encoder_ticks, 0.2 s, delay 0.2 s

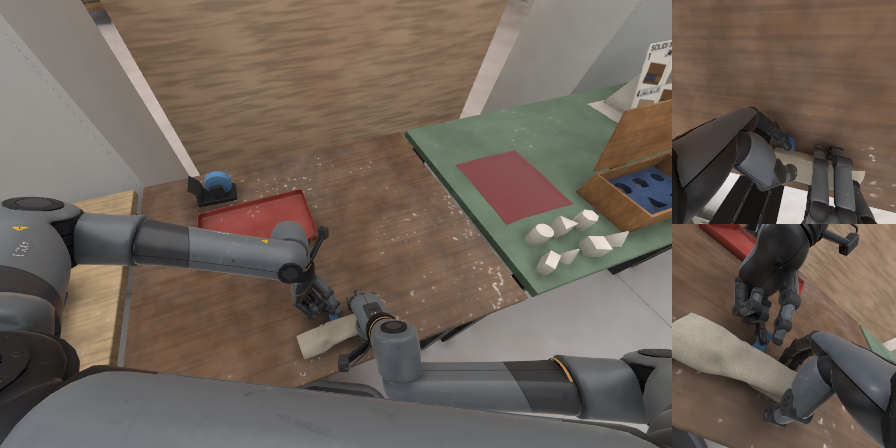R joints 24 50 -94 126 -16 -69 87, 308 -33 19, -2 -1 -100, 94 33 -2, 67, tips 17 5 124, 27 88 125, 6 88 125, -13 40 66. L joints 50 57 -88 122 80 -59 141, 321 35 42, -44 -75 -50, -1 -55 83, 10, tips 17 -28 124, 25 -64 125, 6 -44 75, -13 -40 66. Torso joints 759. Base. Head 6 54. Camera 123 7 683, 58 6 -81, 10 -100 0
2324,2615,984,3483,1864,1263,3037,67,17,5,124,27,88,125,6,88,125,-13,40,66,2621,2693,1049,3439,2959,1378,3655,10,17,-28,124,25,-64,125,6,-44,75,-13,-40,66,759,0,0,2048,2112,2668

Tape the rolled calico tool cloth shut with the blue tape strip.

2320,2633,988,3532,1867,1234,3023,67,17,5,124,28,89,124,6,88,125,-13,40,66,2621,2693,1049,3439,2959,1378,3655,10,17,-28,123,25,-65,125,6,-44,75,-13,-40,67,759,0,0,2048,2111,2667
